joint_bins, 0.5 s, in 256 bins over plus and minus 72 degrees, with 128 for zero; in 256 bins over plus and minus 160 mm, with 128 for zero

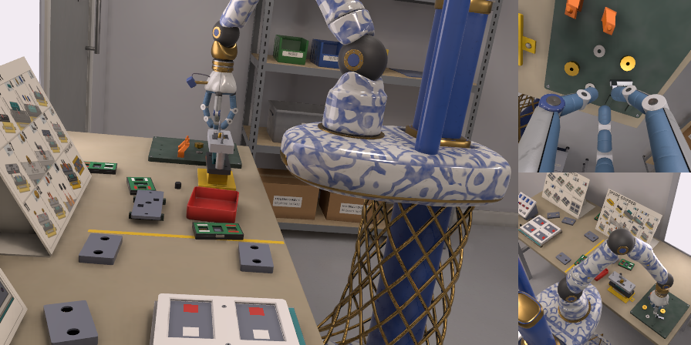R joints 44 33 -5 115 6 33 49, 335 -309 81, 0 1 -100, -23 -97 -1, 21, tips 0 -18 147, 16 9 147, -16 9 147. Torso joints 576. Base. Camera 570 1261 426, -22 -93 -29, -97 20 12

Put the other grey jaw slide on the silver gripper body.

131 134 128 124 129 126 125 37 128 128 128 128 128 128 128 128 128 128 128 128 128
